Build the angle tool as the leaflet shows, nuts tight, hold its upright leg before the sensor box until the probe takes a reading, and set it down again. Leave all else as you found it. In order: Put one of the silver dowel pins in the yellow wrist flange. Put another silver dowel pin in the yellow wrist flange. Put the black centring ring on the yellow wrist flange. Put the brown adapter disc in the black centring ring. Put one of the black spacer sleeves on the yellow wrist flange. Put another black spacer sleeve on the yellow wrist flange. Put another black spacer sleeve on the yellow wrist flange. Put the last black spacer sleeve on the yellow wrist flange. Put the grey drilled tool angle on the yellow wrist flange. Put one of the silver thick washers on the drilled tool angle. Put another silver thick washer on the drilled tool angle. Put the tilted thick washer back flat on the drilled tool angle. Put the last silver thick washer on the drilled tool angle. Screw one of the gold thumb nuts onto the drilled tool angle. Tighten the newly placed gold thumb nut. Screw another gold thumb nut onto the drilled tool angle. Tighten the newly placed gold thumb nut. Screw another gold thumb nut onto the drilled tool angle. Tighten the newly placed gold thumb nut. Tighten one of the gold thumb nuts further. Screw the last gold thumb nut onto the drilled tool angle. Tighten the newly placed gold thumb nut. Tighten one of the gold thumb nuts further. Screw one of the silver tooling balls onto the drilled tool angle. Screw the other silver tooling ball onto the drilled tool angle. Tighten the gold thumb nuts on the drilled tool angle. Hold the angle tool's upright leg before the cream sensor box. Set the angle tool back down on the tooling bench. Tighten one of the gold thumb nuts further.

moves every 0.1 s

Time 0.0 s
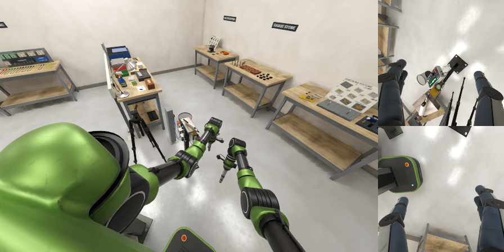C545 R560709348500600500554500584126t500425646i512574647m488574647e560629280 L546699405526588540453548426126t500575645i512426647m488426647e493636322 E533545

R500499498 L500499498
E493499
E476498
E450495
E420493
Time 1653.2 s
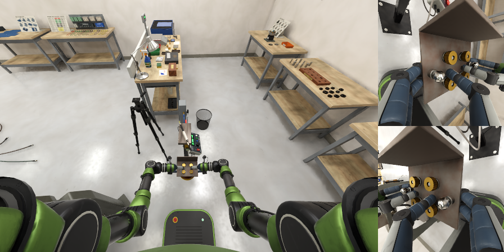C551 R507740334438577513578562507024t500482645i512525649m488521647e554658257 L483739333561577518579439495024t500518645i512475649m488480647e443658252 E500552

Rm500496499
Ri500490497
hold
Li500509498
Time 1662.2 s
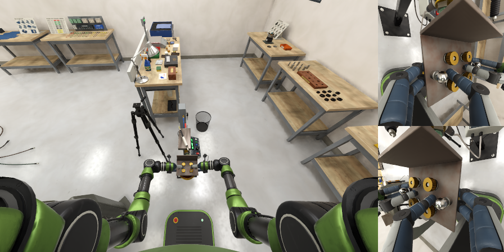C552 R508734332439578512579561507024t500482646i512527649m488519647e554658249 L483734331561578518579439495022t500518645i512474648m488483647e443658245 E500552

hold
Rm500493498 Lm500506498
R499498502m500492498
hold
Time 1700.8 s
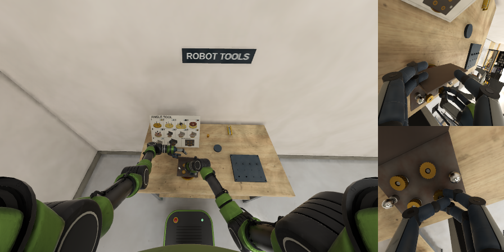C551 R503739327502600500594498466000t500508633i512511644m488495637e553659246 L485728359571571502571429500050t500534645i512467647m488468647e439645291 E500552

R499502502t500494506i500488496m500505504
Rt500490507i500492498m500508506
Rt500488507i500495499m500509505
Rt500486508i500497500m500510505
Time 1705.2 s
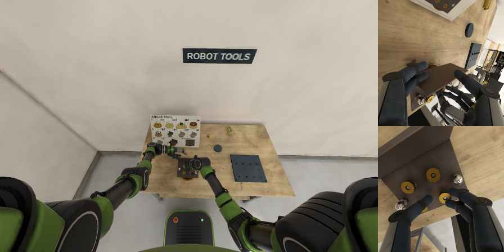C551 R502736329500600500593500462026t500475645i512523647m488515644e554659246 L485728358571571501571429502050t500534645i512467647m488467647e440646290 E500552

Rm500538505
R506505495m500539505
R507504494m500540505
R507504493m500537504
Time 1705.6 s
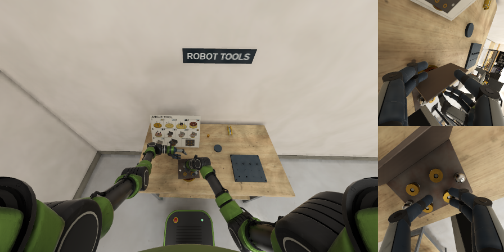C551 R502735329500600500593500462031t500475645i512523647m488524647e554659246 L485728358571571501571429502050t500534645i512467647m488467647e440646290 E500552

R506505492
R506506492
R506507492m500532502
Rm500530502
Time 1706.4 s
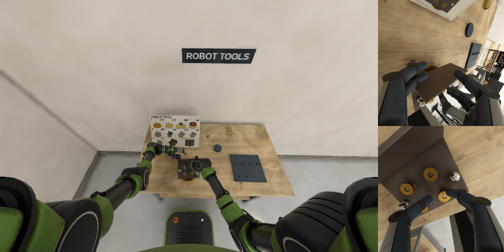C551 R503735327501600500593500463035t500475645i512518644m488536649e554659244 L485728358570571501571430502050t500534645i512467647m488467647e439646290 E500552

Ri500508503m500482497
Ri500509503
Ri500509504
Ri500509504m500498500
Ri500510504
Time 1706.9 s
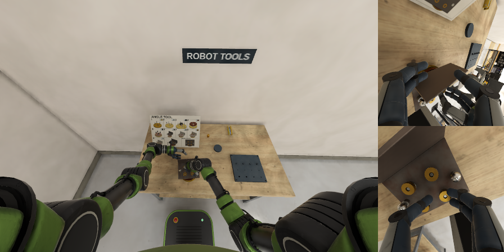C551 R503735327501600501593500463029t500475645i512519645m488523646e554659244 L485728358571571501571429502050t500534645i512467647m488467647e439646290 E500552

Ri500511504
Ri500512504
R501504496
R502502495i500513505
R502500495i500514505
R502499495
R501496498i500503500
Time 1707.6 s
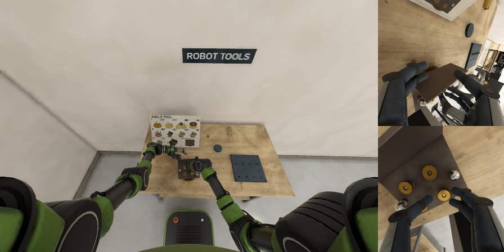C551 R504736326501600500593499463034t500475645i512531650m488523646e554659243 L485728358571571501571429502050t500534645i512467647m488467647e440646290 E500552

Ri500493497
R500496500i500492497
hold
Ri500497499
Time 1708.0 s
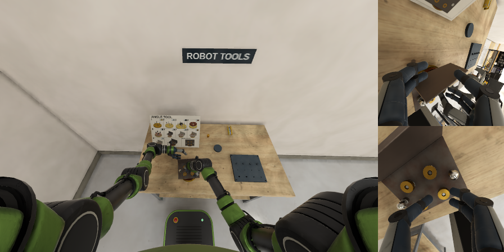C551 R504734326500600500593500463031t500475645i512525647m488523646e554659243 L485728358571571501571429502050t500534645i512467647m488467647e439646290 E500552

hold
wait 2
R501499498
R502499498 L501499497
R503499497 L501499496
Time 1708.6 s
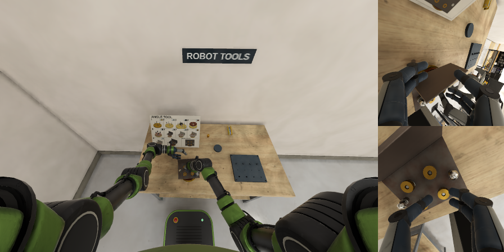C551 R504734326500600500593500463030t500475645i512523646m488523646e554659242 L485728358571571501571429502050t500534645i512467647m488467647e439646290 E500552

R503501498 L501499495
R502504498 L501500494
R501506498 L501500493
R500508499 L501500493
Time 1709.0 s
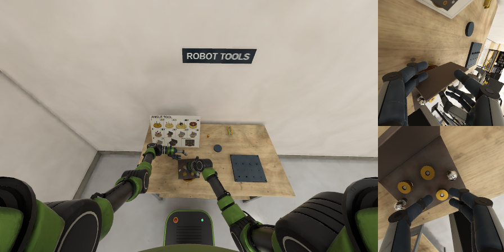C551 R504735326500600500593500463030t500475645i512523646m488523646e555659242 L485728356570571501571430502050t500534645i512467647m488467647e440647287 E500552

R500509499 L501499494
R500509500 L501499495
R501508499 L501499495
R501506499
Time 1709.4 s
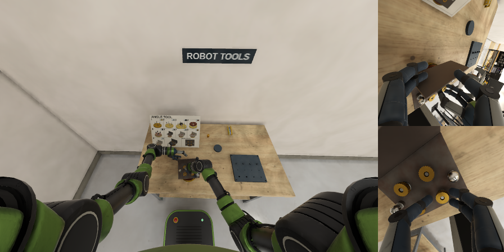C551 R504738326500600500593500463030t500475645i512523646m488523646e554659243 L486728355570571501571430502050t500534645i512467647m488467647e440649285 E500552

hold
hold
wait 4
R501501499t500508500i500495500m500495500
Rt500510500
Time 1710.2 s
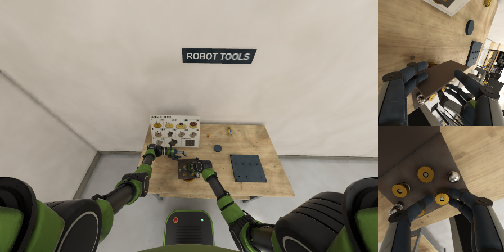C551 R504739326500600500593500463028t500477645i512522646m488522646e554659243 L486728355571571501571429502050t500534645i512467647m488467647e440649284 E500552

Rt500505500i500495500m500495500
Rt500499500i500495500m500495500
R500501499t500499500i500498500m500495500
Rt500506498i500497499m500498499
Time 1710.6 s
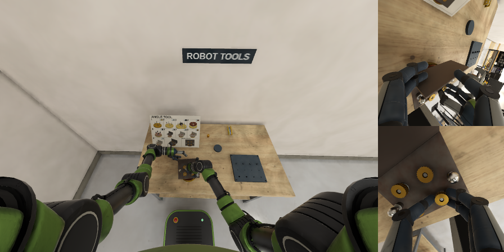C551 R505739326500600500593500463020t500480646i512518647m488516647e554659243 L486728355571571501571429502050t500534645i512467647m488467647e440649284 E500552

Rt500516494i500492497m500493497
Rt500522490i500485494m500486494
Rt500521490i500483493m500484493
Rt500516493i500487495m500488495
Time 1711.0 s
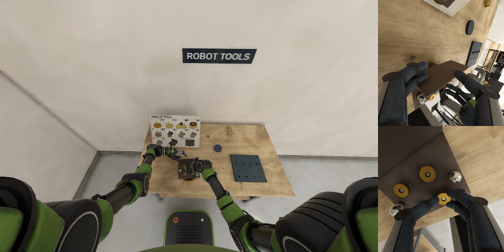C551 R504739326500600500593500463008t500489642i512516646m488513645e554659243 L486728355571571501571429502050t500534645i512467647m488467647e440649284 E500552

Rt500512496i500488496m500490497
Rt500510497i500489496m500492498
Rt500511495i500487495m500492497
Rt500514494i500484494m500491497
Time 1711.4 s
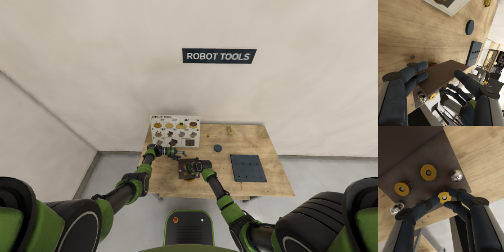C551 R504739326500600500593500463007t500490642i512520647m488509644e554659244 L486728355571571501571429502050t500534645i512467647m488467647e440649285 E500552

Rt500516493i500481493m500490496
Rt500514494
Rm500494497
Rt500511496m500498499
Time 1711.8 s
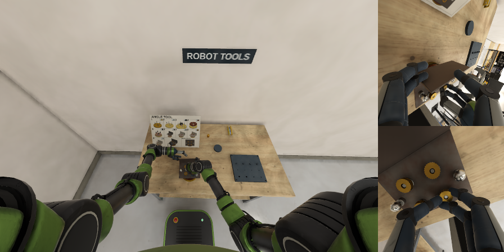C551 R504739326501600501594500465000t500494640i512522648m488501641e555659243 L486728355571571502571429501050t500534645i512467647m488468647e440649285 E500552

R503502500t500509497i500479492m500501500
R503502500t500507498i500480493m500503502
Rt500506499i500481494m500505503
Rt500504499i500482494m500507503
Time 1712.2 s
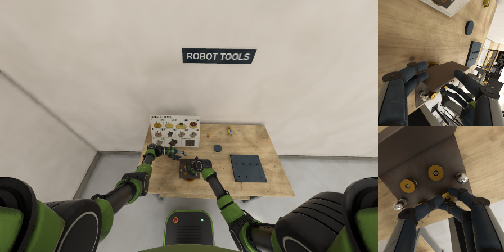C551 R504738327500600501594500465000t500497640i512519647m488498640e554659243 L486728355571571502571429501050t500534645i512467647m488468647e440649285 E500552

Rt500500501i500484495m500508504
Rt500496502i500493498m500509504 L500499497
Rt500489505i500505502m500514506
Rt500490505i500506503m500513506
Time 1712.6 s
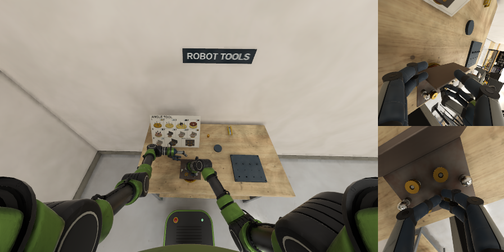C551 R504738327500600500593500464000t500489643i512510645m488503641e554659244 L486728355571571501571429501050t500534645i512467647m488467647e440649285 E500552

Rm500512505
hold
Rm500514507
hold
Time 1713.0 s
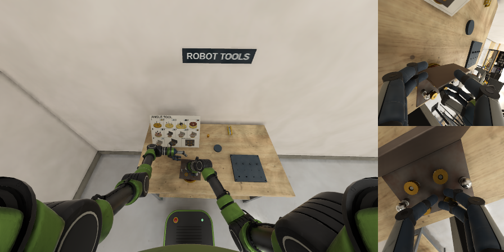C551 R504738327500600500593500463005t500485646i512513647m488501640e554659244 L486728354571571501571429502050t500534645i512467647m488467647e440649284 E500552

R502505496500502499500
R502505497500507500500
R502506497500511500500
R502506497500514500500m500518509
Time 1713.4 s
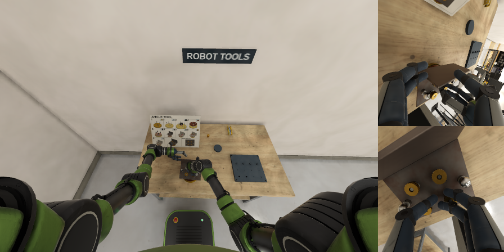C551 R504738327500600500590500456004t500485646i512513647m488500639e554659244 L486728355571571501571429502050t500534645i512467647m488467647e440649285 E500552

R502506497500513500500m500520510
R502506497500510499500m500523510
Rm500526511
Rm500529511
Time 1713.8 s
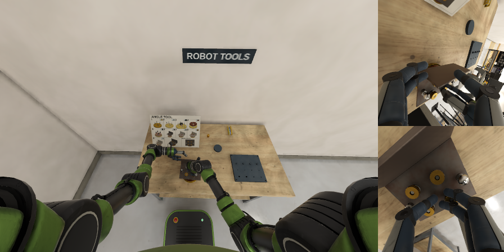C551 R504737327500600500585500447006t500485646i512514647m488503641e555659243 L486728355571571501571429502050t500534645i512467647m488467647e440649285 E500552

Ri500500499m500531511
Rm500533510
R503508495m500534510
Rm500536510
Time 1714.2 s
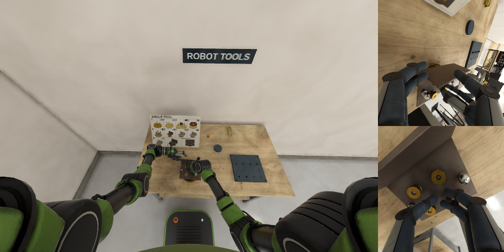C551 R504737328500600500585500447007t500485646i512514646m488506644e555659243 L486728355571571501571429502050t500534645i512467647m488467647e441649285 E500552

Rm500538509
Rm500531508
Ri500499500m500525506
R504505494m500519505
R503500494i500499501m500517504
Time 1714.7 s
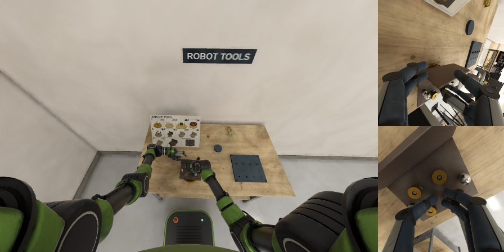C551 R504737327500600500585500447007t500485646i512513646m488507645e555659243 L486728354571571501571429502050t500534645i512467647m488467647e441649284 E500552

R503496495m500516504
R503492495m500515504
R503489495i500502501m500513504
R502487496m500512504
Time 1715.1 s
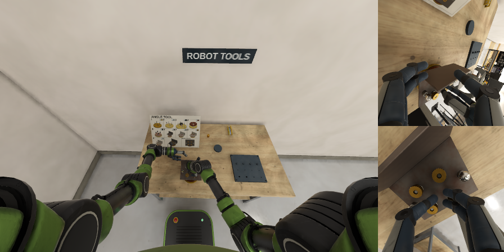C551 R504736326500600500585499447008t500485646i512512647m488510645e555659241 L486728354571571501571429502050t500534645i512467647m488467647e440649283 E500552

R502490498m500507502
Rm500501500
Rm500496499
hold
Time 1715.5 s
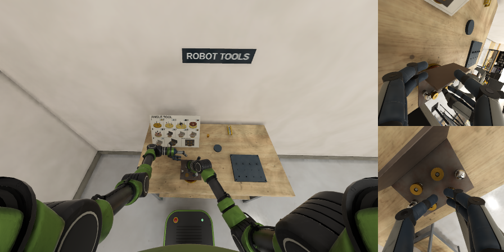C551 R504733326500600500585499447013t500485646i512513647m488517648e555659241 L486728355571571501571429502050t500534645i512467647m488467647e440649284 E500552

Rm500497499
Rm500498499
R500498498t500494500i500506500m500505500
R500496498t500491500i500510500m500509500
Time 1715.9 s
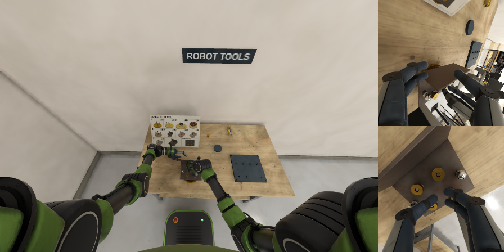C551 R504733326501600500585499447014t500484646i512515647m488515647e555659241 L486728354571571501571429502050t500534645i512467647m488467647e440649284 E500552

R500494499t500492500
R500494500
hold
R500497500
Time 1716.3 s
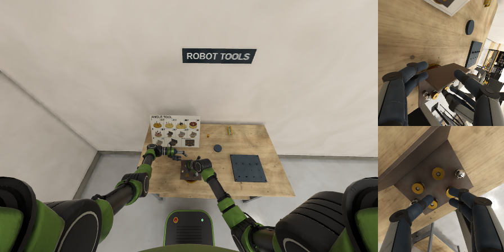C551 R504732326501600500585499447029t500476646i512523647m488523647e555659240 L486728354571571501571429502050t500534645i512467647m488467647e440649284 E500552

hold
hold
hold
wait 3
R501500498500498500500 L502499499
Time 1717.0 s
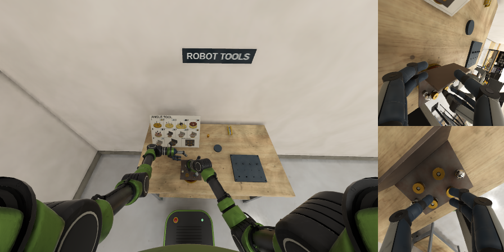C551 R504731326501600500585499447030t500476646i512523647m488523647e555659240 L486728354571571501571429502050t500534645i512467647m488467647e440649284 E500552

R502500496500496500500 L504499499
R505500494500493500500 L509499499
R508500493500491500500 L512499498
R509500492500489500500 L515499498
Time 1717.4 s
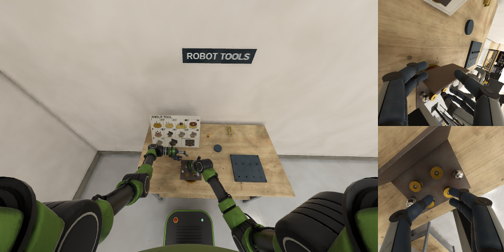C551 R506731325501600500588499453030t500476646i512523647m488523647e556659240 L488728354571571501571429502050t500534645i512467647m488467647e441649284 E500552

R510501492500488500500 L516499497
R508502492500490500500 L515499497
R506503493500492500500 L513499497
R503503495 L510499498
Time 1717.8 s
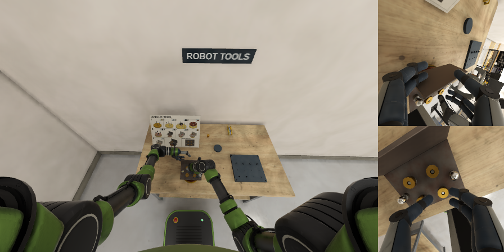C551 R508732323501600500593499463030t500476646i512523647m488523647e556659238 L493728354570571501571430502050t500534645i512467647m488467647e442650283 E500552

R501503497 L506499498
hold
R500501499
L501499499
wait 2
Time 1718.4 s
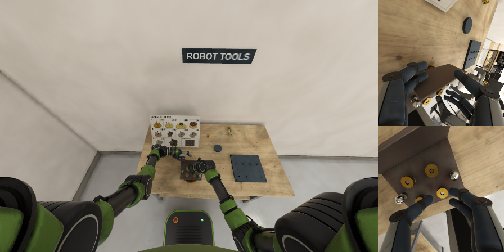C551 R508733323501600500593499464030t500476646i512523647m488523647e556659238 L494728354571571501571429502050t500534645i512467647m488467647e443650282 E500552

hold
R501501499
R501503499
R502506499
R501508499
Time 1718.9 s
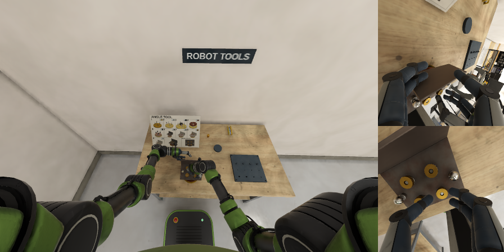C551 R508734323501600500593499464030t500476646i512523647m488523647e556659238 L494728354571571501571429502050t500534645i512467647m488467647e443650282 E500552

R501510499
R501510499
R501509499
R500508499
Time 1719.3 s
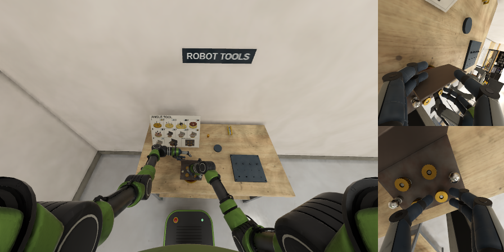C551 R509737323501600500593499464030t500476646i512523647m488523647e556659239 L494728354571571501571429502050t500534645i512467647m488467647e443650282 E500552

hold
R499504499
hold
hold
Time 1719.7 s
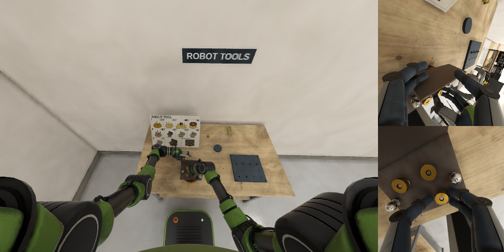C551 R509739322501600499593499464030t500476646i512523647m488523647e556659239 L494728354571571501571429502050t500534645i512467647m488467647e443650282 E500552

hold
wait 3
Rt500505500i500495500m500495500
Ri500494500
Rt500506500i500494500m500494500
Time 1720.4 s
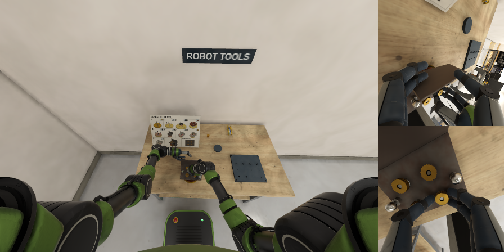C551 R509739323501600500593499464022t500480646i512519647m488519647e556659239 L494728354571571501571429502050t500534645i512467647m488467647e443650282 E500552

Rt500506500i500494500m500494500
Rt500501500i500498500m500494500
Rt500502499i500497499m500499499
Rt500512495i500489496m500492497
Rt500523489i500481492m500484493
Rt500530484i500476489m500478490
R500499500500504500500i500476489
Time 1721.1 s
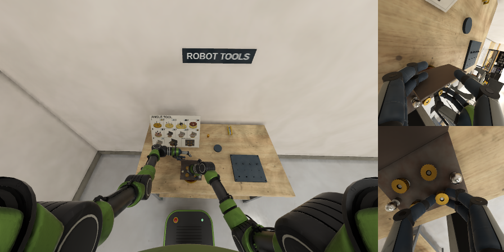C551 R509739322501600500593499464015t500484645i512517647m488515646e556659239 L494728354571571501571429502050t500534645i512467647m488467647e443650282 E500552

R501499500501509501500t500528485
R501498500501513501500
R501498500501516501500
R501498500500517500500
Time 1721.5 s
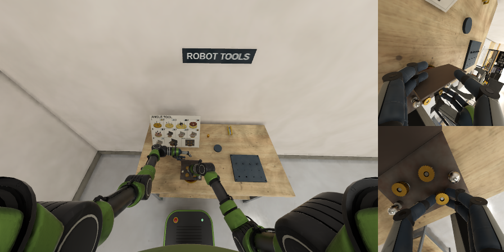C551 R509739323500600500589500454014t500484645i512516647m488515646e556659238 L494728354571571501571429502050t500534645i512467647m488467647e443650283 E500552

R501499500500518500500
R501499500500517500500
R501500499500516500500
hold
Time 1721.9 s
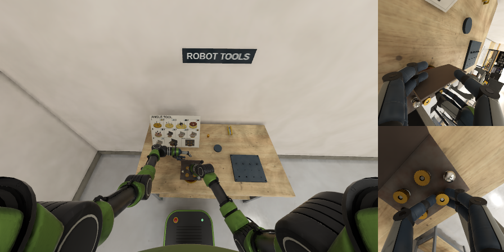C551 R509739323500600499579499439014t500484644i512515646m488516646e557658237 L494728354571571501571429502050t500534645i512467647m488467647e443650282 E500552

hold
R500499498501503500500t500527486i500479491m500477490
hold
hold
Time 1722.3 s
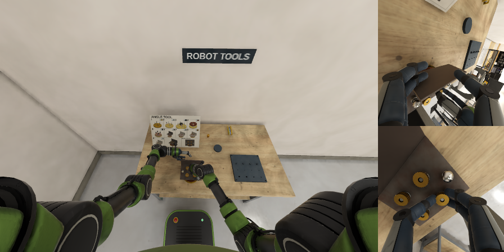C551 R509739323500600500576500435014t500484644i512515646m488516646e557658236 L494728354571571501571429502050t500534645i512467647m488467647e443650282 E500552

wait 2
Rt500514494i500489496m500488496
R500500499t500501500i500499500m500499500
Rt500499500i500501500m500501500
Rt500498500i500503500m500502500
Rt500497500i500504500m500503500
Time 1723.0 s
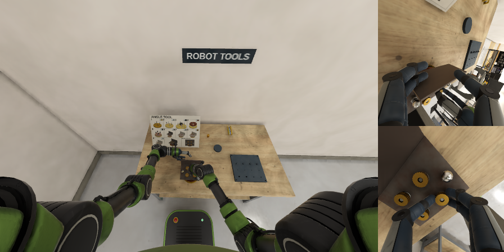C551 R509739323500600500576500435020t500481645i512518647m488518647e557658236 L494728354571571501571429502050t500534645i512467647m488467647e443650283 E500552

R500500499t500495500i500506500m500505500
Rt500494500i500506499
Rt500497500i500503499
Ri500501500
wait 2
